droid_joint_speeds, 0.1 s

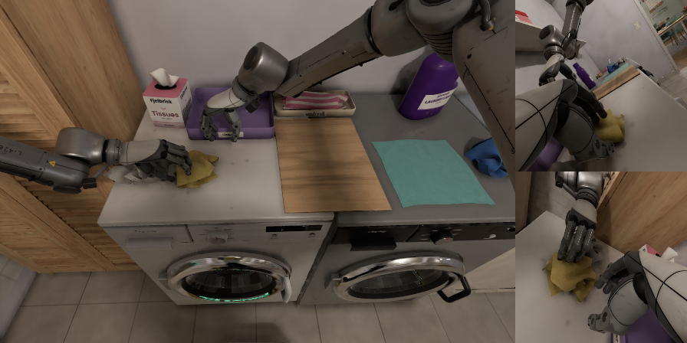R joints 106 27 -127 77 -2 23 108, 661 98 93, 0 0 -100, 22 98 0, 44, tips 14 21 134, 25 81 136, 6 81 135, -11 81 132. L joints 89 68 -137 106 47 41 22, 573 217 35, 10 -48 -87, -19 85 -49, 39, tips 14 -23 134, 25 -79 135, 6 -79 135, -11 -79 131. Torso joints 706. Base. Head 0 49. Camera 135 2 552, 66 0 -76, 0 -100 0

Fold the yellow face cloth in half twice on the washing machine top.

[0.02, 0.01, 0.00, 0.01, 0.00, 0.01, 0.01, 0.58, 0.000, 0.000, 0.000, 0.000, 0.000, 0.000, 0.000, 0.000, 0.000, 0.000, 0.000, 0.000, 0.00, 0.02, 0.09, 0.04, -0.03, -0.08, 0.05, 0.62, 0.000, 0.000, 0.000, 0.000, 0.000, 0.000, 0.000, 0.000, 0.000, 0.000, 0.000, 0.000, -0.013, 0.000, 0.000, 0.00, 0.00, 0.00]
